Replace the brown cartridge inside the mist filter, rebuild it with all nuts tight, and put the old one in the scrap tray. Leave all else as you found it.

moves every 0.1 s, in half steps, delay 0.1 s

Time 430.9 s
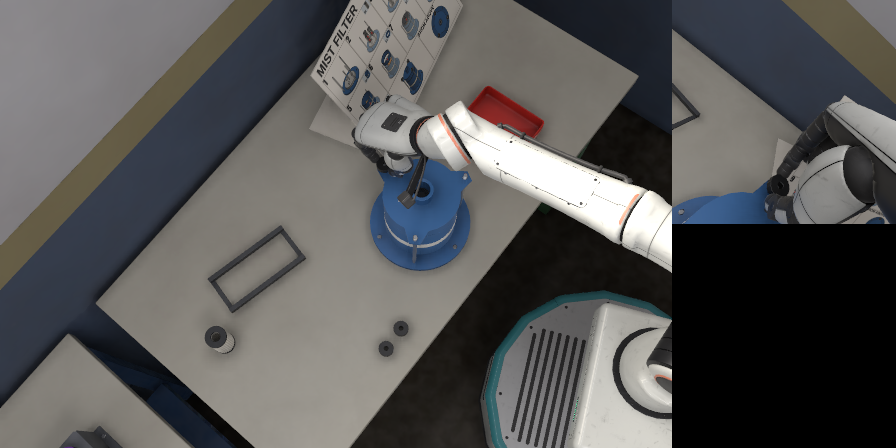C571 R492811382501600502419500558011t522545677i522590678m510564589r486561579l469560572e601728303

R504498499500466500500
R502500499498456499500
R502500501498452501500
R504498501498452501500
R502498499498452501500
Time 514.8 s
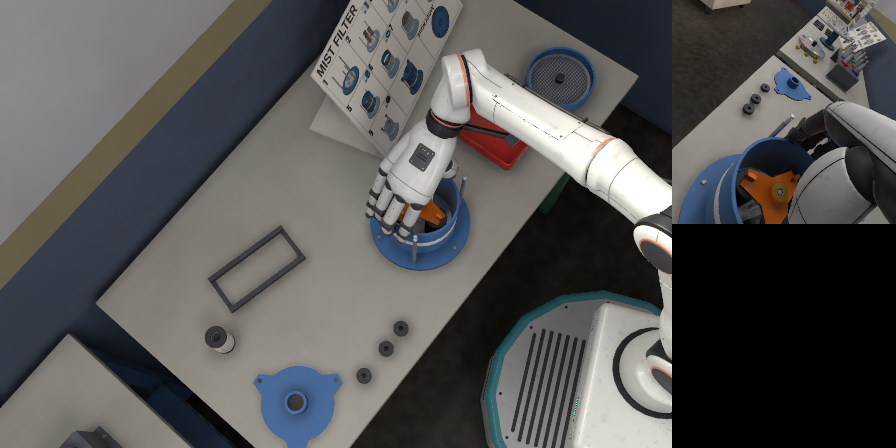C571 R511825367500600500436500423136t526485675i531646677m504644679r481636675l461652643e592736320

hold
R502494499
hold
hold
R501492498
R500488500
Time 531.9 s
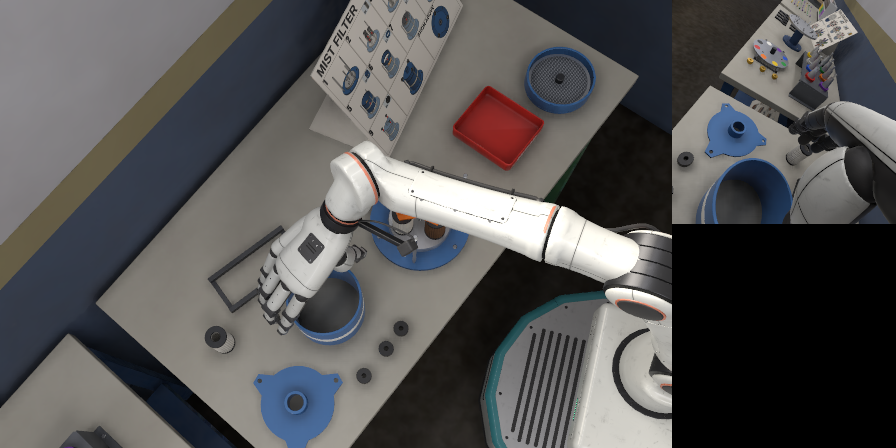C571 R466805324500600500421500439136t519478673i532668668m506667675r481663669l461652643e582735306

R548460543500530500500
R552478549500530500500
R554494549500528500500
R555504552501528498500
R557504553501530498500
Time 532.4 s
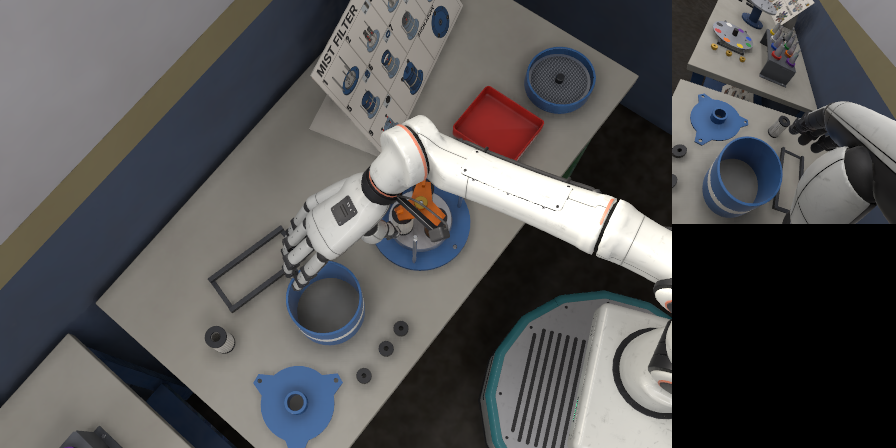C571 R479800338500600500407500464136t519478673i532668668m506667675r481663669l461652643e596730302

R555504552502530499500
R557504553502530499500
R558504551501530498500
R556504550500528500500
R556504550502528501500
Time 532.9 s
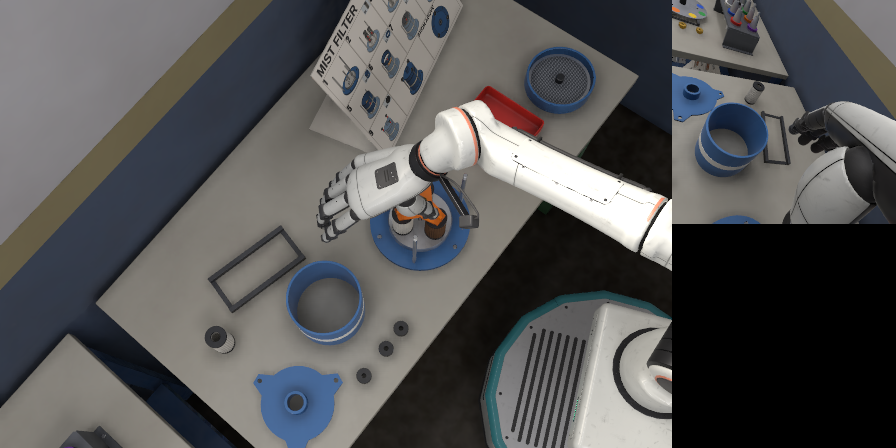C571 R494802352499600499400499492136t519478673i532668668m506667675r481663669l461652643e607727298

R556502550502530499500
R553502547502528499500
R547502545501524498500
R541504539501516496500
R533506531503508497500
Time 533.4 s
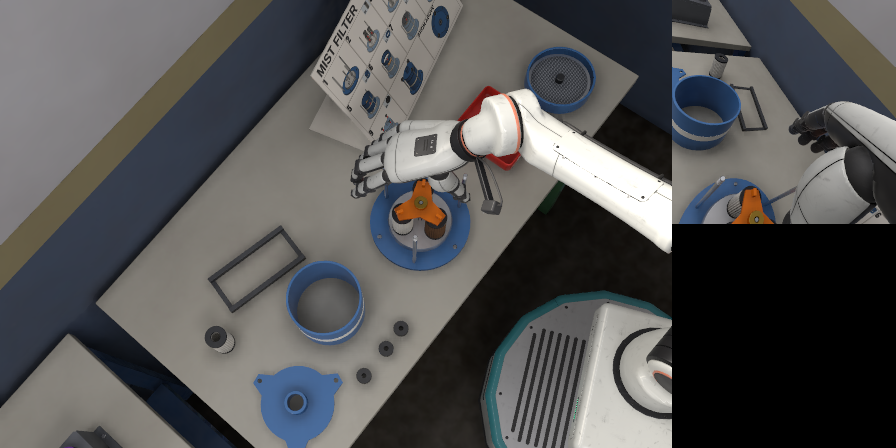C571 R507803365499600499401499517136t519478673i532668668m506667675r481663669l461652643e614726294

R522504519502502499500
R512500510
R505498504
hold
hold
hold
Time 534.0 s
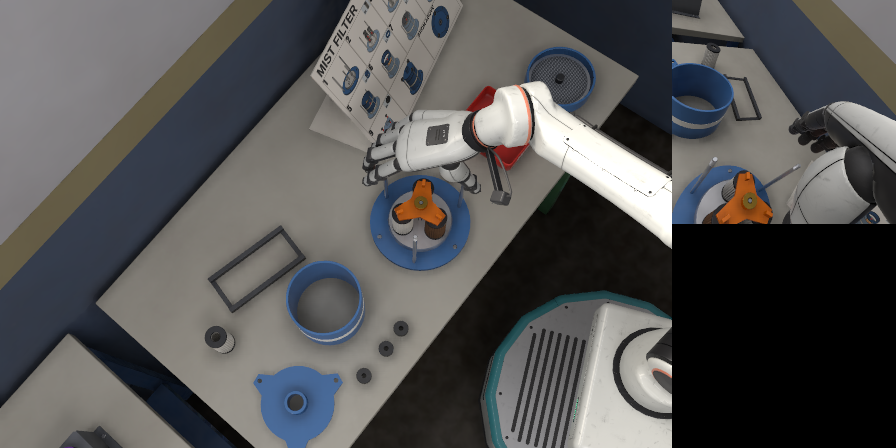C571 R510803368500600500402500517136t519478673i532668668m506667675r481663669l461652643e614726294

Ri499499501m500498500
Rt500502501i496494503m500474502r500487503l500498501
Rt502504502i493488506m500426488r501443500l502469511
Rt502505502i491484507m502407453r503403466l506424498
Rt502505502i493487505m503428432r503414431l509409460
Rt501503501m503469445r502456428l506440433
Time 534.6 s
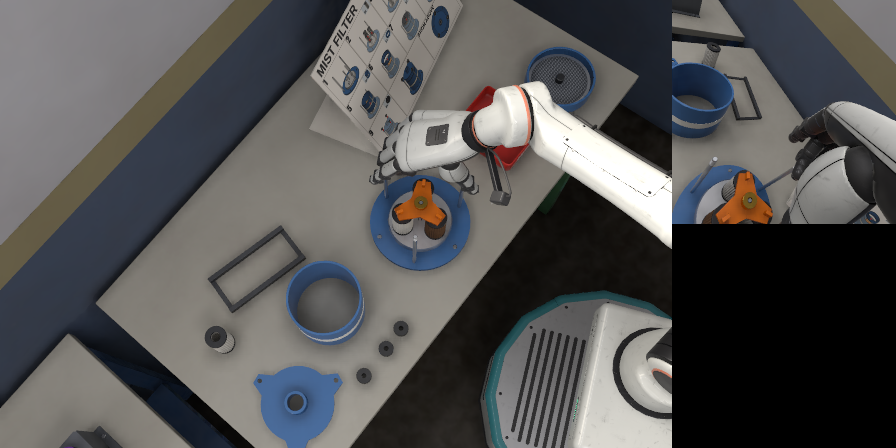C571 R510803368500600500402500518106t521483675i523652675m507569632r484565637l467574640e614726294

R500498500i499497501m501493475r501490463l502480449
Rm501499493r501499492l501499480
Rm500500498r501500497l501500497
R502502499t500510502i500495502r501501495l501501496
R501508498t500516502i500489502
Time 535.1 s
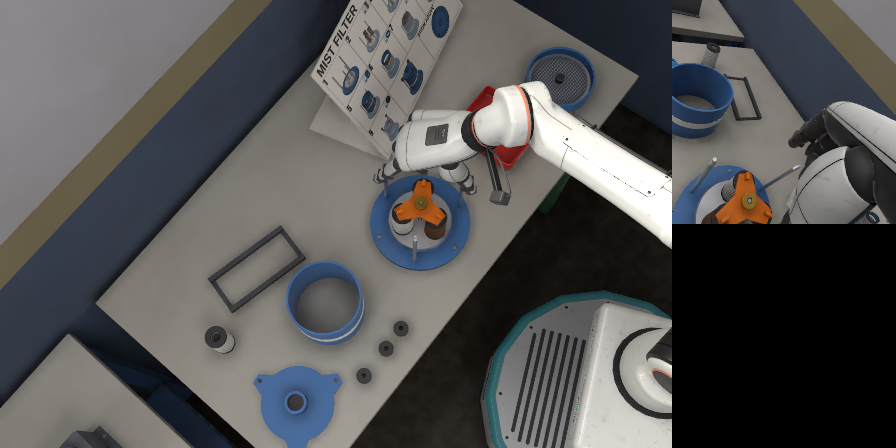C571 R510803368500600500402500517097t521486676i521648676m509562606r486556596l470554588e614726294

R501514498t500515501i500489502l500501497
R500520500t500510499i500490500
R500522500t500509500i500489500
R500524500t500512500i500489500
R500524500t500514500i500489500
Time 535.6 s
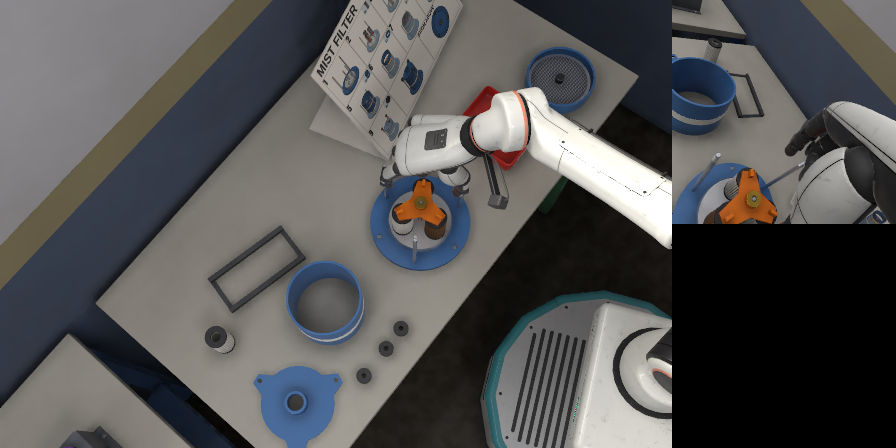C571 R510809368500600500402500517066t522508677i522628678m509562606r486557594l470555585e613726295

R500524500i500489500
R498524499t500509500i500489500
R498522499t500510500i500489500
R500522500t500509500i500489500
R501522498500500500500t500509500i500488500
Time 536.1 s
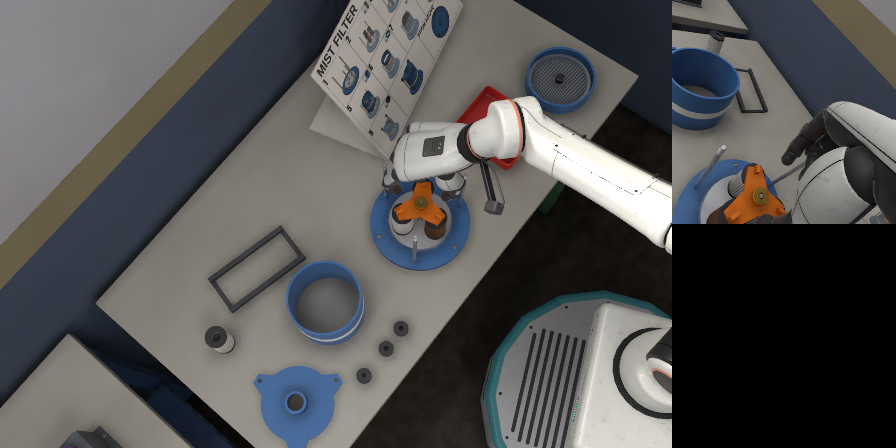C571 R509816368500600500402500517041t522524677i522611678m509562606r486557594l470555585e612726296

R501522498t500509500i500488500
R501522498t500509500i500489500
R501520498t500508500i500494500
R501516498t500503500i500496500
R501510498500498500500t500500499i500497500
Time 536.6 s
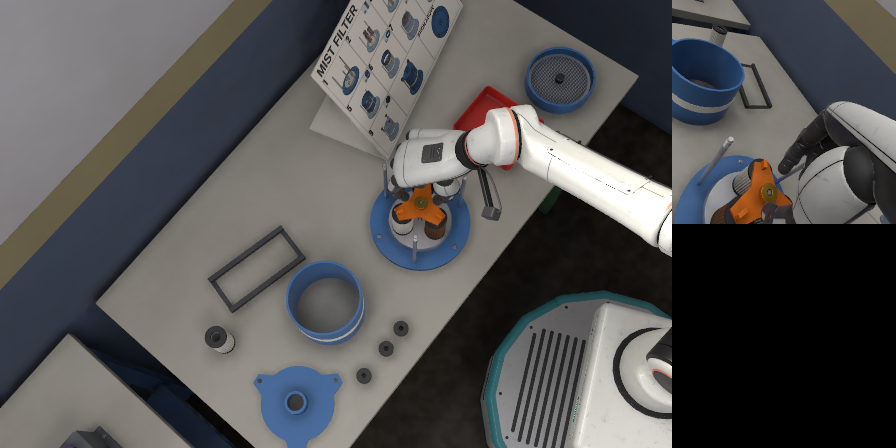C571 R509822368500600500402500517022t521536677i522598678m509562606r486557594l470555585e610726297

Rt500504499i500492498m500500498r500501498l501500498
R502500501t500501500i500497499m500500499r500500499l501500500
R502498501t500506499i500494498m500500498r500501498l500501498
Rt500499501i499504501m500500501r500500501l500500501
R502500501
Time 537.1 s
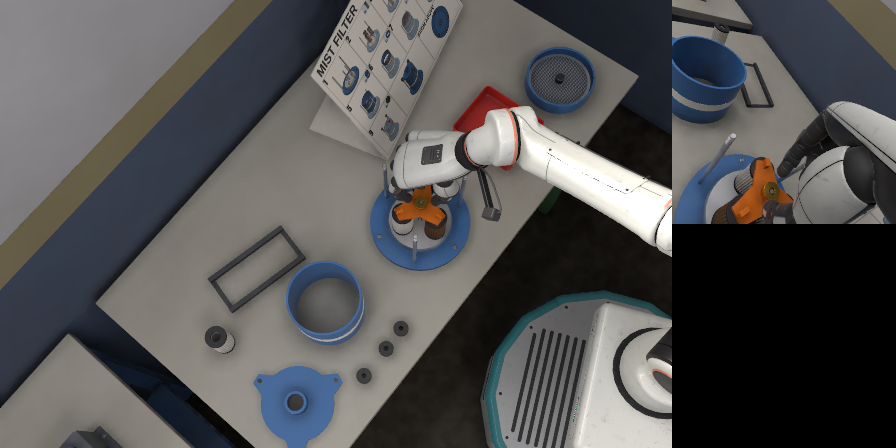C571 R509822368500600500401500516016t522540676i522592677m509562604r486557593l470556583e610726298

R502504501
R502508499
R502508499
R502508501
R502510501500502500500
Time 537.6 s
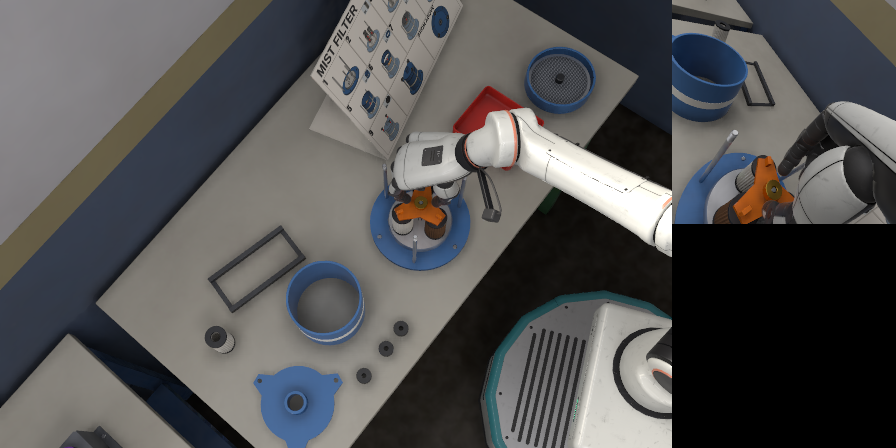C571 R509824368500600500401500517021t521537677i522596678m509562605r486557594l470555585e610727298

R500512500
R500510500
R502510501502500501500
R502508499
R502506499
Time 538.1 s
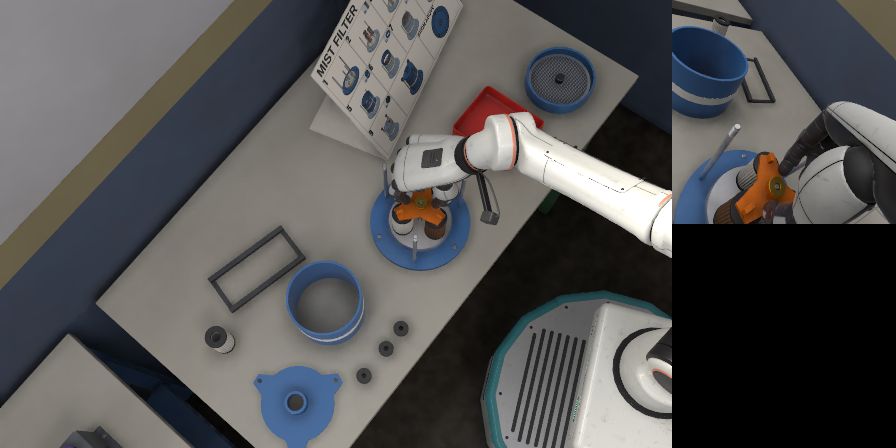C571 R509828368500600500402500517021t521537677i522596678m509562605r486557594l470555585e609727299

hold
hold
R502498501
hold
R500496500
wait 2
